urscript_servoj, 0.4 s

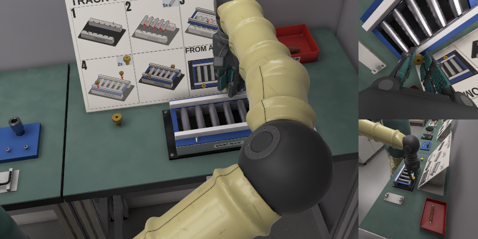R joints 124 18 62 87 124 78 51, 781 27 933, 0 1 -100, -10 100 1, 22. Torso joints 431. Camera 219 -543 1700, 38 55 -74, 77 -63 -7
servoj([2.1586, 0.3228, 1.0847, 1.5202, 2.1614, 1.3567, 0.8980])
rq_move(205)
set_torso([0.431])

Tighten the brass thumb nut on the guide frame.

servoj([2.1736, 0.3161, 1.0629, 1.5201, 2.1800, 1.3427, 1.0280])
rq_move(255)
